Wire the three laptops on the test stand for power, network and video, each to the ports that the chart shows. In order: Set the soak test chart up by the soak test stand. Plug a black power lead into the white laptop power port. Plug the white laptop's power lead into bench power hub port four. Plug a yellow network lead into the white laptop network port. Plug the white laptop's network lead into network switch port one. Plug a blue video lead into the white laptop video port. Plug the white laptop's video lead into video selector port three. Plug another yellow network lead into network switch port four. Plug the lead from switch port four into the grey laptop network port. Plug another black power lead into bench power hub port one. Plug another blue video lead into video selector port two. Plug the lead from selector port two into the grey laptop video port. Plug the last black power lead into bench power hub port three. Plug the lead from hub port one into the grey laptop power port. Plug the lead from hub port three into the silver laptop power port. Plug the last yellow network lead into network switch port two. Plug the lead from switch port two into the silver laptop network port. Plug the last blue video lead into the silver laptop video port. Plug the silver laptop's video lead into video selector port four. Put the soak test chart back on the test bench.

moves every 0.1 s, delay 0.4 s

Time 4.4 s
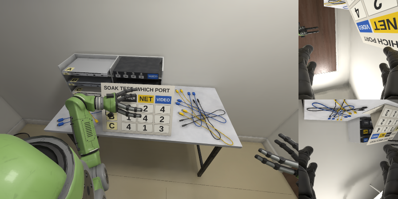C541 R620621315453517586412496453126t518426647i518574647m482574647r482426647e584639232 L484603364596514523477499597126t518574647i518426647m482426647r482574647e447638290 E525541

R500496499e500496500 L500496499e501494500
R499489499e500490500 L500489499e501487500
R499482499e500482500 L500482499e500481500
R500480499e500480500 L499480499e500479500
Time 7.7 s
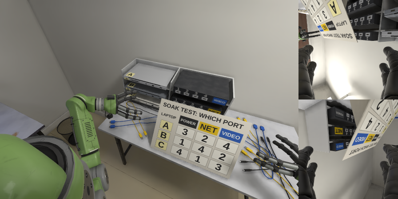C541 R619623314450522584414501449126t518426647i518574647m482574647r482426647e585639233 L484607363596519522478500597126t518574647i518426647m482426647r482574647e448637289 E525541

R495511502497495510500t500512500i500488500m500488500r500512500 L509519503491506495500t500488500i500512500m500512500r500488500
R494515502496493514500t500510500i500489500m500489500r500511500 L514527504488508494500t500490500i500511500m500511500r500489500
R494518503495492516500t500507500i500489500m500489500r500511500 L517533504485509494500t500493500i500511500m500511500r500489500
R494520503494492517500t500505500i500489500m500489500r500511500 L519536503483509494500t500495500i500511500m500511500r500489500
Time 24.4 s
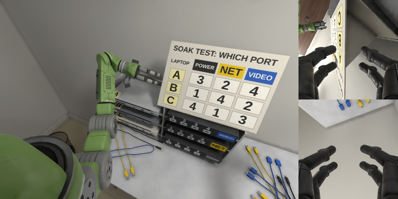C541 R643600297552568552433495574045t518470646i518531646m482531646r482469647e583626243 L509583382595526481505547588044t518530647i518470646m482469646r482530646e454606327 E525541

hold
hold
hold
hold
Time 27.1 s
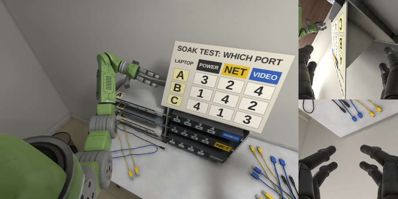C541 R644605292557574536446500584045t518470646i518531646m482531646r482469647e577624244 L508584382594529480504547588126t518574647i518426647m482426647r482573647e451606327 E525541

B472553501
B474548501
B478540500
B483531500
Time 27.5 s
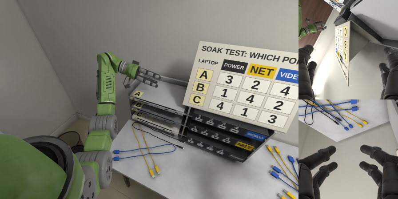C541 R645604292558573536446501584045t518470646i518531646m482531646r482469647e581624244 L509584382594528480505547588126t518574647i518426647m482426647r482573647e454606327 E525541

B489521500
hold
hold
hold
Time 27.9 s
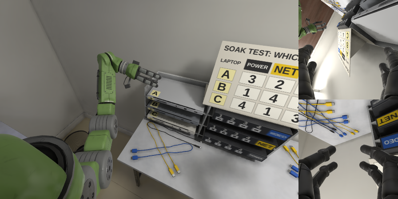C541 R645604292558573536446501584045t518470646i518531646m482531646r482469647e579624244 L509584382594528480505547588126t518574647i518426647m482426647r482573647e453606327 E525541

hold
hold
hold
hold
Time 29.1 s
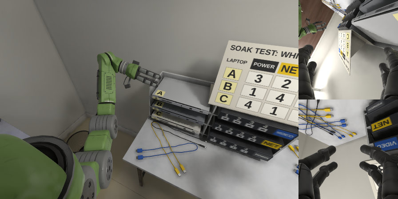C541 R645604292558573536446501584045t518470646i518531646m482531646r482469647e580624244 L509584382594528480505547588126t518574647i518426647m482426647r482573647e454606327 E525541

L541533463504508505500
L541537465505509506500
L541540468506511508500
L539545473508513509500
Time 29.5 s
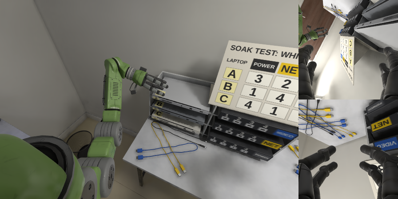C541 R645604292558573536446501584045t518470646i518531646m482531646r482469647e580624245 L519592373592532476508545589126t518574647i518426647m482426647r482574647e460613322 E525541

L538549476510514511500
L537550478511514512500
L537548479512514511500
L537548480513513511500
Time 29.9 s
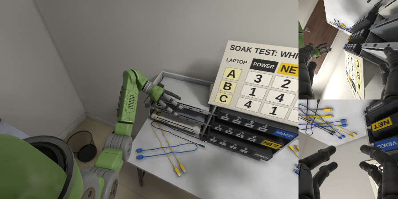C541 R645604292558573536446501584045t518470646i518531646m482531646r482469647e580624245 L536608359585542467516540590126t518574647i518426647m482426647r482574647e469622314 E525541

L537548480514512511500
L534546480514511510500
L529542481513510509500
L521532486510507506500
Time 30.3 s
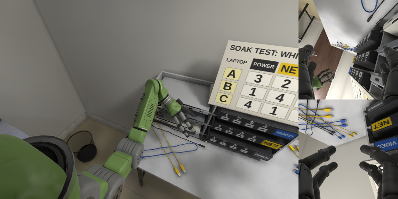C541 R645604292558573536446501584045t518470646i518531646m482531646r482469647e580624245 L552630348568560459530529591126t518574647i518426647m482426647r482574647e481625310 E525541

L513520491507504504500
L505509496504502502500
hold
hold
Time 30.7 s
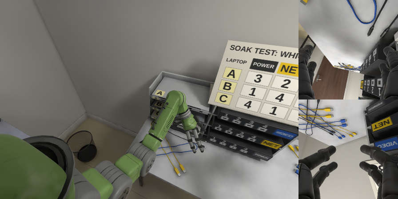C541 R645604292558573536446501584045t518470646i518531646m482531646r482469647e580624245 L567651340551577461543518589126t518574647i518426647m482426647r482574647e491627305 E525541

hold
hold
hold
hold
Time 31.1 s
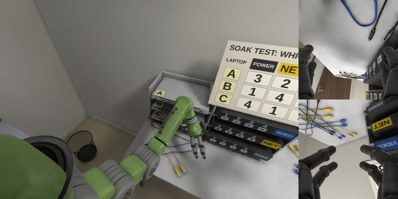C541 R645604292558573536446501584045t518470646i518531646m482531646r482469647e580624245 L570657338546581463546514588126t518574647i518426647m482426647r482574647e494628303 E525541

L498499500
hold
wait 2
L501503497499499497500
L503509495497498494500
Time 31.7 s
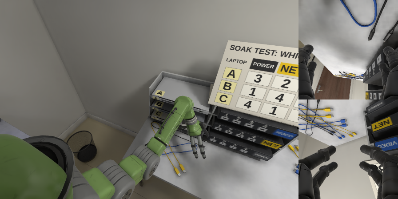C541 R645604292558573536446501584045t518470646i518531646m482531646r482469647e580624245 L570657338546581464546513588126t518574647i518426647m482426647r482574647e494628303 E525541

L505515493496498491500
L506519492495498489500
L503519494496498492500
L500516497498498495500
L500513498
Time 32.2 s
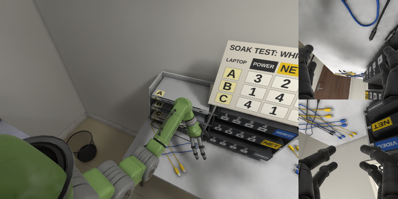C541 R645604292558573536446501584045t518470646i518531646m482531646r482469647e580624245 L571659337548579463545513588126t518574647i518426647m482426647r482574647e493630302 E525541

L500512499
L499508499
L499505500
hold
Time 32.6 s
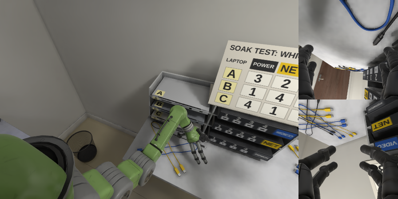C541 R645604292558573536446501584045t518470646i518531646m482531646r482469647e580624245 L573666335559570460545513589126t518574647i518426647m482426647r482574647e489634299 E525541

L499500498
L496500493
L494500488
L493500486
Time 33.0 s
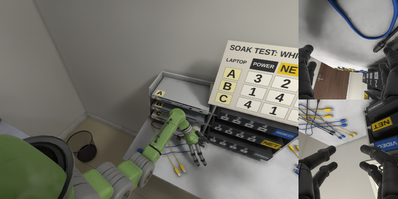C541 R645604292558573536446501584045t518470646i518531646m482531646r482469647e580624245 L574671335559570460544513589126t518574647i518426647m482426647r482574647e489635299 E525541

L492499486
L492499486t501499500
L493499487
L496497492t500499500
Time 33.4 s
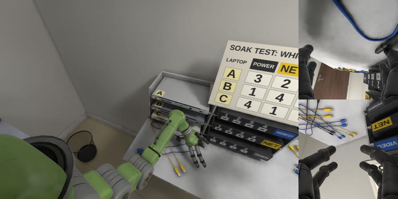C541 R645604292558573536446501584045t518470646i518531646m482531646r482469647e580624245 L573671332560570461544513589126t518575646i518426647m482426647r482574647e487636296 E525541

L498492498
L499487502
L499485505501500501500
L500487513505501503500
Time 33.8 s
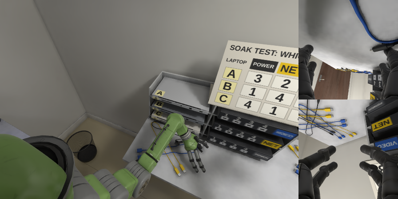C541 R645604292558573536446501584045t518470646i518531646m482531646r482469647e580624245 L570671327560570461544513589126t519574646i518426647m482426647r482574647e484640292 E525541

L501490520509501505500
L502493525511501506500
L502495526511501507500
L502496522510500506500
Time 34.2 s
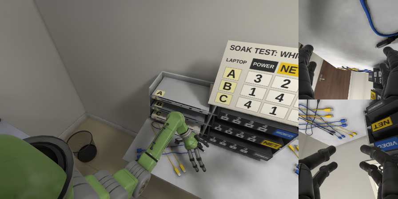C541 R645604292558573536446501584045t518470646i518531646m482531646r482469647e580624245 L569667327559571461544513589126t518574646i518426647m482426647r482574647e485639292 E525541

L501497514507500504500
L499498506
hold
L499499500
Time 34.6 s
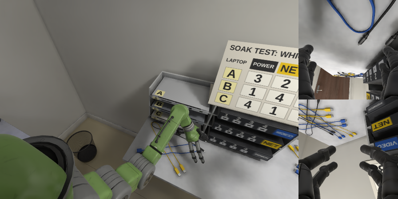C541 R645604292558573536446501584045t518470646i518531646m482531646r482469647e580624245 L570664337552580471545504589126t518574646i518426647m482426647r482574647e490634298 E525541

hold
Lt500497500i500503500m500503500r500498500
L500500499500499498500t500491500i500508500m500508500r500492500
L501502499499499497500t500488500i500511500m500512500r500489500
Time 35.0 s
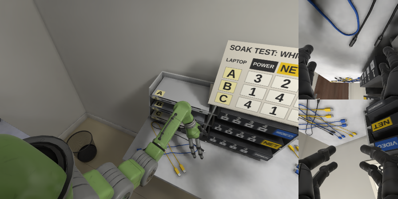C541 R645604292558573536446501584045t518470646i518531646m482531646r482469647e580624245 L571664341549584475545500589126t518574646i518426647m482426647r482574647e492632300 E525541

L502504499498499496500t500490500i500511500m500511500r500489500
L504505499498499494500t500493500i500511500m500511500r500490500
L504506499497499494500t500495500i500510500m500511500r500490500
L505507498497499494500t500495500i500510500m500511500r500489500
L507508497497500494500t500494499i500511499m500511499r500488500
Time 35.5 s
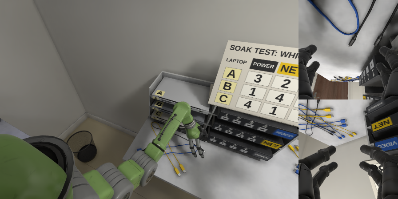C541 R645604292558573536446501584045t518470646i518531646m482531646r482469647e580624245 L571664341551583476544499590118t518567647i518432647m482433647r482568647e491633299 E525541

L508509496497500494500t500493500i500511497m500511495r500487501
L508510495496500495500t500492500i500511491m500512489r500485497
L509510494496501495500t500492500i500513485m500513486r500485495
L510511494496502495500t500493496i500511487m500511489r500483492
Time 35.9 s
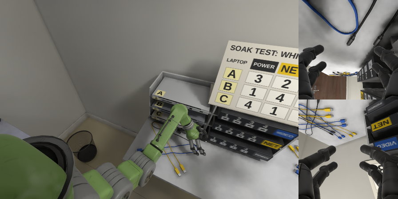C541 R645604292558573536446501584045t518470646i518531646m482531646r482469647e580624245 L574666342559577474542499591092t518556647i518448647m482449647r482557646e490634299 E525541

L508508497497501495500t500493493i500511493m500510494r500485488
L504506499498500495500t500492490i500510498m500509498r500487491
L502507498498499495500t500488488i500511500m500506500r500489495
L502510499498499496500t500490491i500505500m500505500r500489498
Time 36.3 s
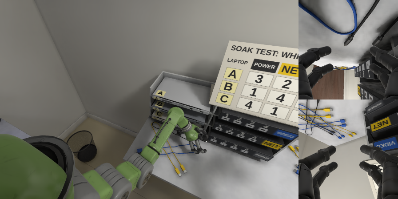C541 R645604292558573536446501584045t518470646i518531646m482531646r482469647e581624245 L576667342566570473539498592069t518547647i518462641m482463639r482552643e489636298 E525541

L502513500t500493495i500504500m500505500r500494499
L501511501t500495499r500495500
L500508499t500495500r500495500
L499504499t500494500i500501500
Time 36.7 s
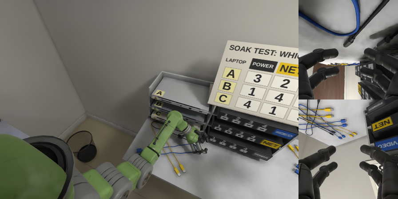C541 R645604292558573536446501584045t518470646i518531646m482531646r482469647e580624245 L579671341572563471539498592040t518533635i518477631m482477631r482529631e487637298 E525541

Lt500496499i500505498m500504498r500496498
Lt500491496i500514494m500514493r500488494
Lt500486493i500521489m500520488r500481489
Lt500488495i500517491m500516491
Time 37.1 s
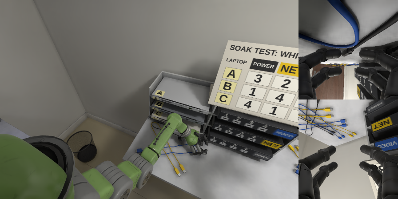C541 R645604292558573536446501584045t518470646i518531646m482531646r482469647e580624245 L579675341573561470539499592029t518525631i518481631m482481631r482522631e487636298 E525541

Lt500490497i500512495m500511496r500489496
Lt500490497i500514494
Lt500489496i500515493m500512496r500489496
L498502499t500487495i500517491m500513494r500487494
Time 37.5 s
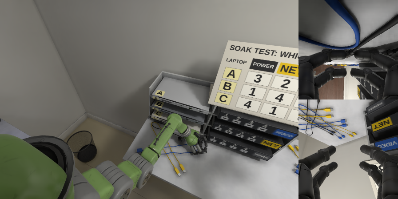C541 R645604292558573536446501584045t518470646i518531646m482531646r482469647e580624245 L580676341573562470539499592007t518515627i518492626m482494624r482508625e488636298 E525541

Lt500487494i500518490m500513493r500487493
hold
hold
hold
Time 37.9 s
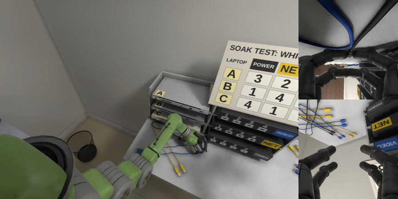C541 R645604292558573536446501584045t518470646i518531646m482531646r482469647e580624245 L580676342573562470539498592006t518514629i518492628m482496626r482507627e488636298 E525541

hold
Li500519488m500513491r500486491
hold
hold
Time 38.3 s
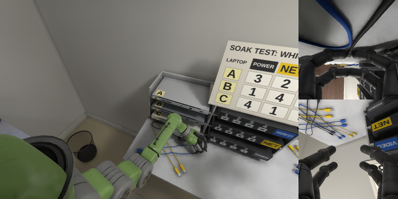C541 R645604292558573536446501584045t518470646i518531646m482531646r482469647e580624245 L579675342573562470539498592005t518513629i518491629m482496627r482507628e488636299 E525541

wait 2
L499500497
L499497497
L499492498
L499486499t500489494i500517488m500511493r500488493
L499484499t500493496i500512492m500506497r500494497
L498486499t500495497i500509494m500503498r500496498
L498491499
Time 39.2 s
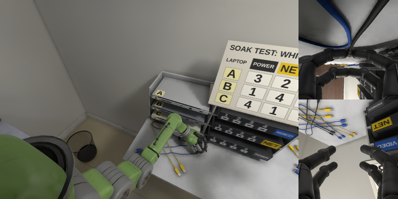C541 R645604292558573536446501584045t518470646i518531646m482531646r482469647e580624245 L579675341573562470539499592005t518513630i518492630m482496627r482507628e487636298 E525541

hold
Lm500504498
hold
L499499500
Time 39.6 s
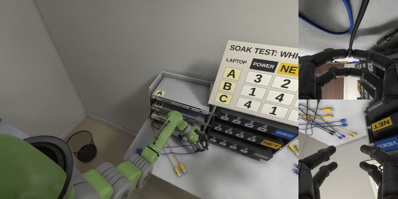C541 R645604292558573536446501584045t518470646i518531646m482531646r482469647e580624245 L579669341573562470539499592005t518513630i518492630m482495628r482507628e487636298 E525541

L497497502500496500500
L493494504500492500500
L486490507500485500500
L481486509500479499500
L478484511500474499500i500510492m500505497r500495497
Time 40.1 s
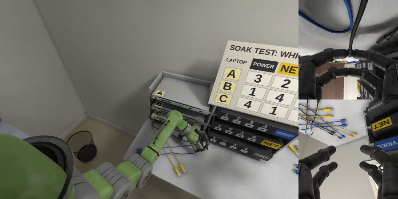C541 R645604292558573536446501584045t518470646i518531646m482531646r482469647e580624245 L579669341573562470539499592005t518513630i518492630m482495628r482507628e487636298 E525541

L477484513500473500500t500493496i500512491m500507496r500493496
L476485514500472500500t500492496i500514490m500509495r500491495
L476487514500472499500t500491495i500516489m500510494r500490494
L476493514500472499500t500489494i500517487m500512492r500488492
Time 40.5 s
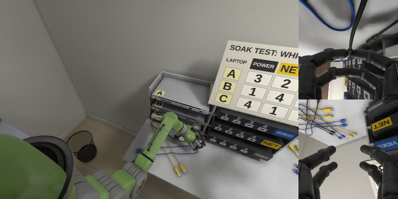C541 R645604292558573536446501584045t518470646i518531646m482531646r482469647e580624245 L573664346578561489514499599005t518513630i518492630m482495628r482507628e481641291 E525541

L476499515500472500500t500488493i500519486m500514491r500486491
L476507514500472500500
L476513513500472500500t500486492i500521484m500515490r500484490
L475517513500472500500i500521485
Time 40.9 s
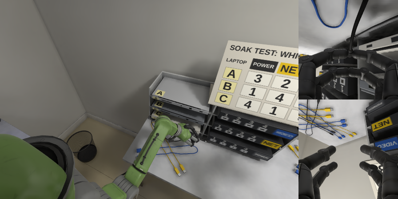C541 R645604292558573536446501584045t518470646i518531646m482531646r482469647e580624245 L563658353576561521473499596005t518513630i518492630m482496627r482507628e474646281 E525541

L475518513501472500500
L477517513501473500500
L480516511501475501500
L484512509500481501500
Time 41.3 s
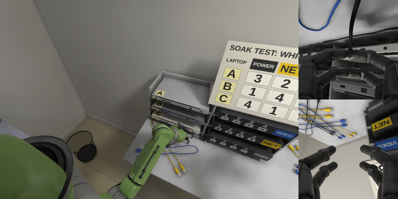C541 R645604292558573536446501584045t518470646i518531646m482531646r482469647e580624245 L552662361561561550437500578005t518513630i518492630m482496628r482507628e469648272 E525541

L489508506500488500500
L494504502500494500500t501488493i500520486m500514492r500487492
Lt501492496i499514490m500508496r500492496
Lt500494497i499512492m500506497r500495497
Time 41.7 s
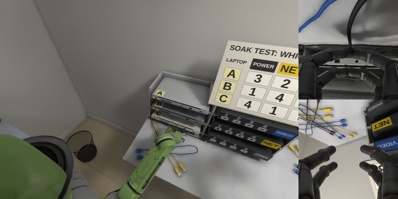C541 R645604292558573536446501584045t518470646i518531646m482531646r482469647e580624245 L542669367539561569413500549005t518513631i518492630m482496628r482507628e466649268 E525541

hold
Lr500494497
hold
L500499501
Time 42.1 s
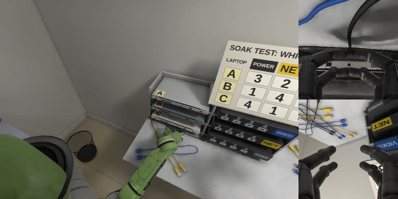C541 R645604292558573536446501584045t518470646i518531646m482531646r482469647e580624245 L540670368533561572409500542005t519513631i518492630m482496628r482507629e467650267 E525541

L500497503498499501500
L501495505497499502500
L503494506496500502500
L503494507496500502500
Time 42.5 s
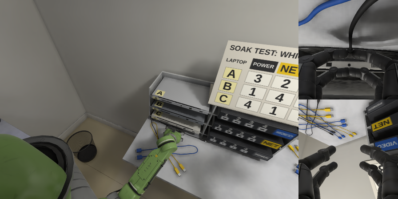C541 R645604292558573536446501584045t518470646i518531646m482531646r482469647e580624245 L540670368533561572409500542005t518513631i518492630m482496628r482507629e467650267 E525541

L503495507
L502496506
L501497504
hold
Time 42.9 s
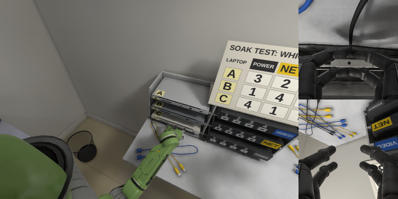C541 R645604292558573536446501584045t518470646i518531646m482531646r482469647e580624245 L541669371531565569409499542005t518513631i518492630m482496628r482507629e470649271 E525541

hold
hold
hold
hold
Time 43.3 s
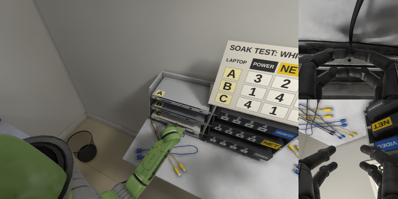C541 R645604292558573536446501584045t518470646i518531646m482531646r482469647e580624245 L542668373531566568409499542005t518513631i518492630m482496628r482507629e472648274 E525541

hold
L500496502
L501494505
L501494505
L500496503
L500497503
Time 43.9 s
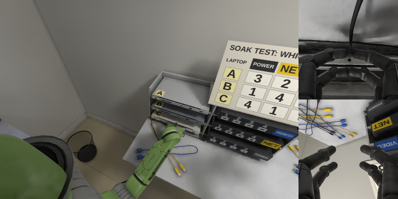C541 R645604292558573536446501584045t518470646i518531646m482531646r482469647e580624245 L542668373531566568409499542005t518513631i518492630m482496628r482507629e472648274 E525541

L501498504t500493496i499513491m500507496r500493496
L501499504t500491495i499514490m500508495r500491495
L501499504t500490494i499516488m500510493r500489493
L501499503t500488493i499518487m500512492r500487492
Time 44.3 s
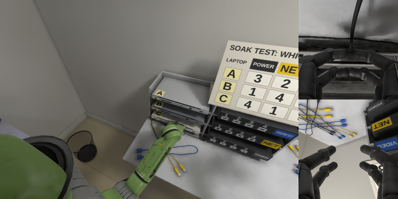C541 R645604292558573536446501584045t518470646i518531646m482531646r482469647e580624245 L542666375531567568409499542005t518513631i518492630m482496628r482507629e474647276 E525541

Lt501487493i499519486m500514491r500486491
Lt501486491i499521484m500515489r500484489
Li499521484
Lt499484490i499523482m500518487r500481487
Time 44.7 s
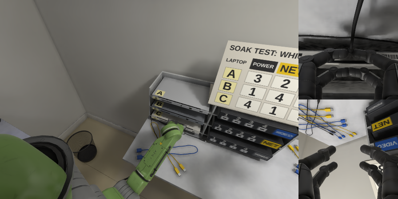C541 R645604293558573536446501584045t518470646i518531646m482531646r482469647e580624245 L543666376531567568409499542005t518513631i518492629m482496628r482507629e474647277 E525541

L500498501t499481487i499526478m500521483r500478483
Li499527477m500522482
L501497503i499527477
L502497505t500480486i499527477
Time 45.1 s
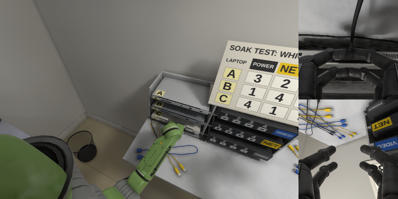C541 R645604293558573536446501584045t518470646i518531646m482531646r482469647e580624245 L543666376531567568409499542005t519513631i518492629m482496628r482507628e475647277 E525541

L503497506
L503498507
L503498507
L503497507
